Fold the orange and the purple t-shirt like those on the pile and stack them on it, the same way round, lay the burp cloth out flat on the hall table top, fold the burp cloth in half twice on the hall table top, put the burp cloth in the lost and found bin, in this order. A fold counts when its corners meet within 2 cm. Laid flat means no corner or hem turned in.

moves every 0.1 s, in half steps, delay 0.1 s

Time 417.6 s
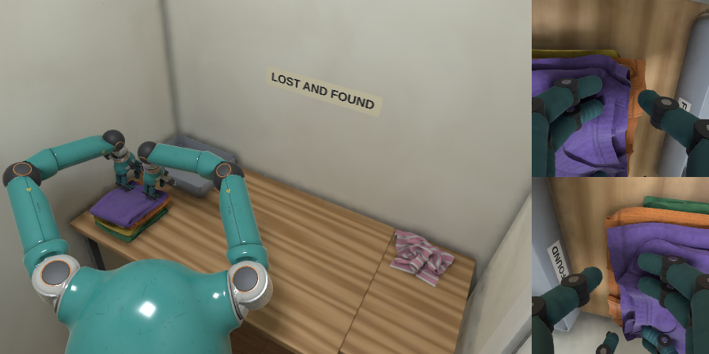C540 R408756534494594534454527416030t500476645i512523647m488523647e476695477 L383755546505596529545472585030t500524646i512477646m488477646e335692469

R502502507 L506500510
R504502509 L504500509
R504500509 L502502509
R502500507 L502500507
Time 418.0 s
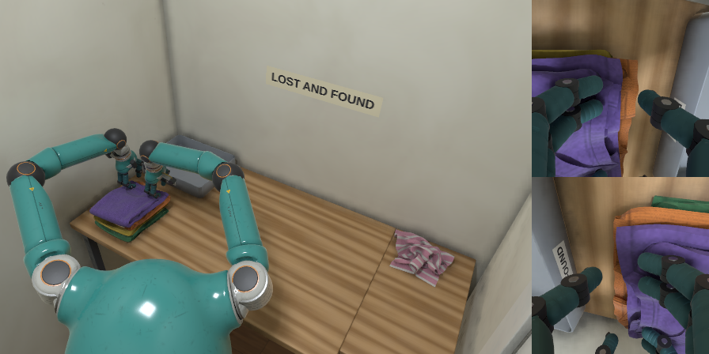C540 R409756536494594534454527416030t500476645i512523647m488523647e476696478 L384755548505596529545472585030t500524646i512477646m488477646e337693470

R503500505 L503500503
hold
hold
R500500502
hold
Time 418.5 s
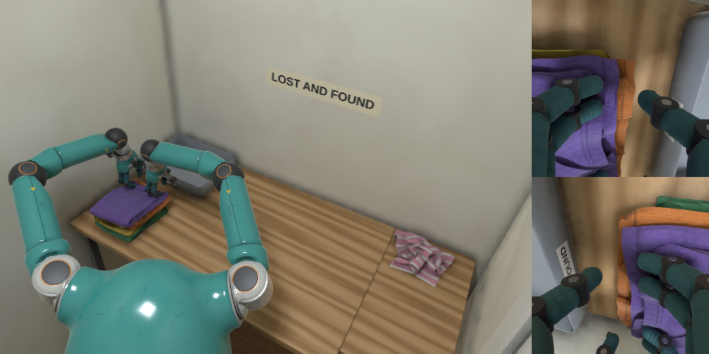C540 R409756537494594534454527416030t500476645i512523647m488523647e476696478 L384755548505596529545472585030t500524646i512477646m488477646e338693470

hold
R499496498 L500496500
R499492498 L502490500
R500486500 L502484500
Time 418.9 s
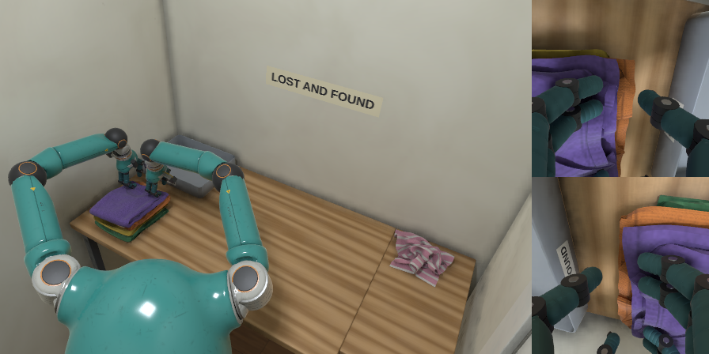C540 R409755537494594534454527416030t500476645i512523647m488523647e476696477 L384755548505596529545472585030t500524646i512477646m488477646e338692470

R500482502e495486495 L502480500
R500476502 L500476500
R499472498 L497474497
R498472491 L494476492498500500500
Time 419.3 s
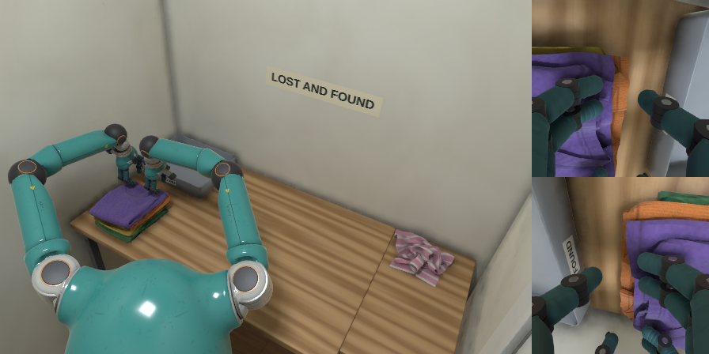C540 R409752537494594534454527416030t500476645i512523647m488523647e475693477 L385750548505596529545472585030t500524646i512477646m488477646e338691470

R495474486 L495476488
R492478484 L492478484
R490482483 L490482481
R490486481 L490486483
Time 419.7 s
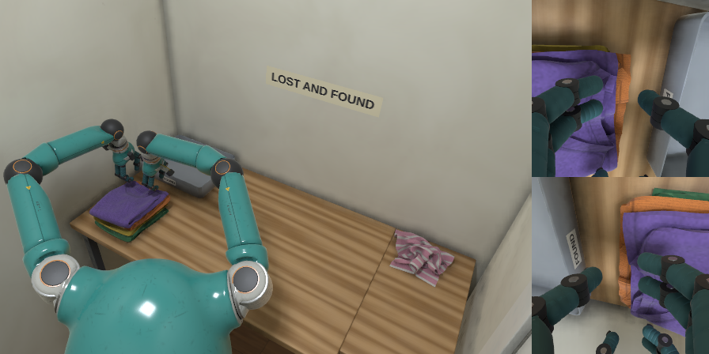C540 R407746534494594534454527416030t500476645i512523647m488523647e475690475 L383745545505596528545472585030t500524646i512477646m488477646e335688467

R492490484 L489490485
R495494488 L493492488
R494496490 L496494491
L497498495
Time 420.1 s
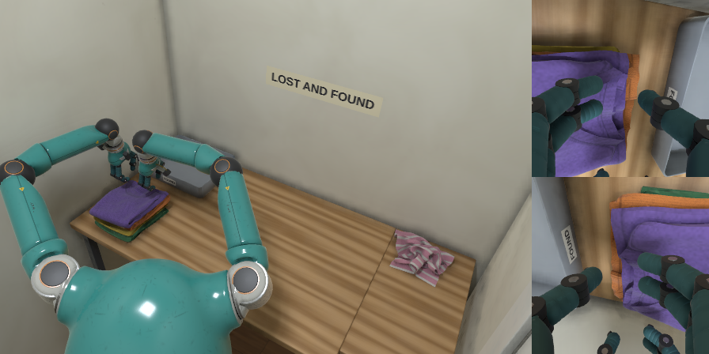C540 R406744531494594534454527416030t500476645i512523647m488523647e474688475 L381743542505596528545472585030t500524646i512477646m488477646e333688465

hold
hold
R499504498 L500504498
R497506495 L499506496
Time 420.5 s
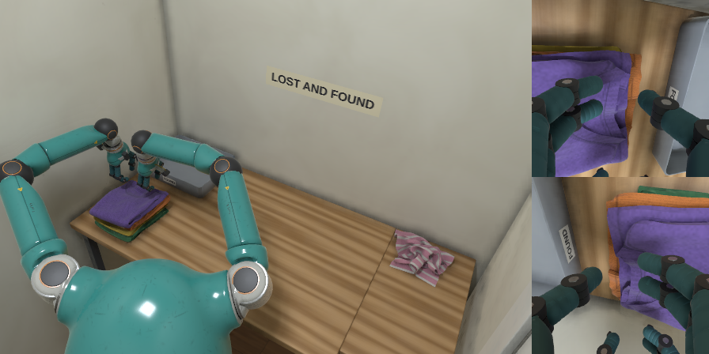C540 R405744530494594534454527416030t500476645i512523647m488523647e474688475 L381743541505596528545472585030t500524646i512477646m488477646e332688465

R496508493 L498510491
R494512492 L497514489
R494516492 L495516486
R494518490 L495518486
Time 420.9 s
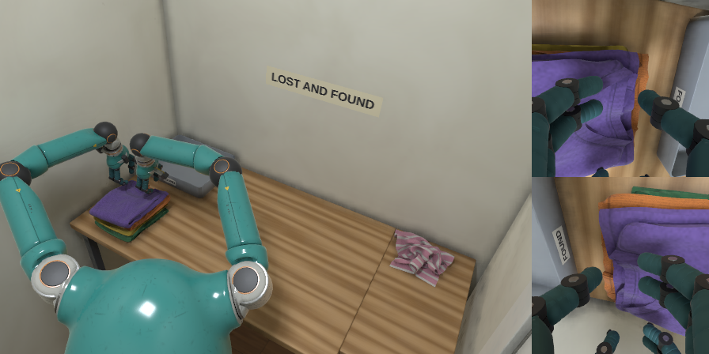C540 R404746529494594534454527416030t500476645i512523647m488523647e474689475 L380746539505596528545473585030t500524646i512477646m488477646e330688464

R494518490 L497520489
R496520493e496502501 L496522491
R498522493e498500500 L495522495
R499522496 L499522498
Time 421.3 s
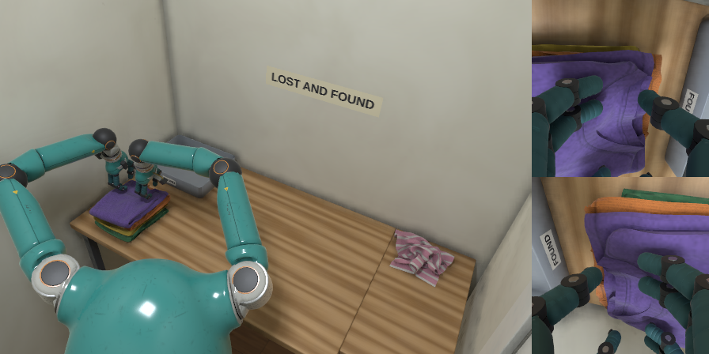C540 R403751527494594534454527416030t500476645i512523647m488523647e474690475 L379750537505596528545472585030t500524646i512477646m488477646e328690463

R500524500 L500524498
R500524502 L500524498
R498524500 L500522498
R499522498 L500520500e500500500
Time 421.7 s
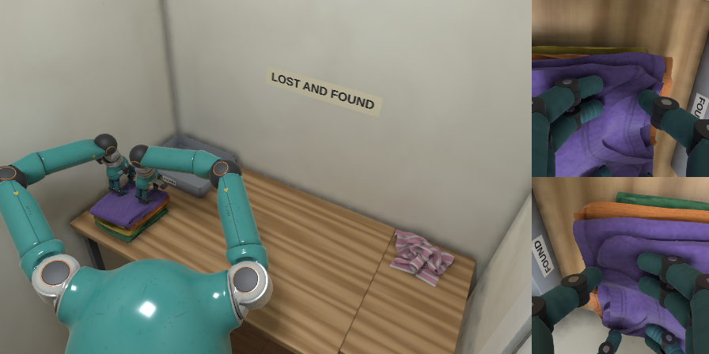C540 R403756527494594534454527416030t500476645i512523647m488523647e474692476 L379755537505596528545473585030t500524646i512477646m488477646e328692463

R500516498 L501516502
R500510500i500501500 L501510502
Li500499501m500499501
Ri500503501
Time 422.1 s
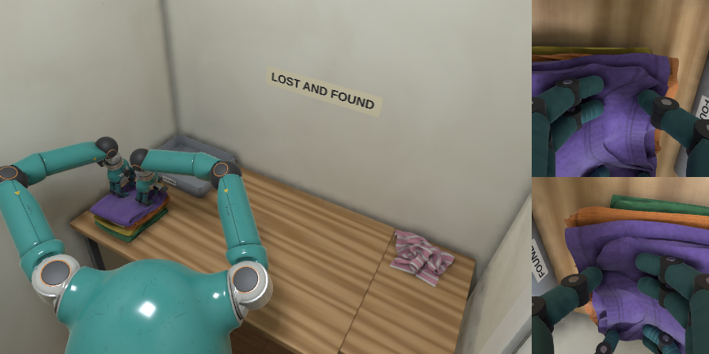C540 R403758526494594534454527416029t500476645i512521646m488522646e474693476 L379757537505596528545473585029t500524646i512478647m488478646e328692463

L500506502
Ri500504501 Lm500498501
hold
Ri500505501
R499504504i500505502m500501501 Li500498500
R501504504 L501504506
R502504507i500505502m500501501 L502504509
R506504510m500501500 L504506509m500498501
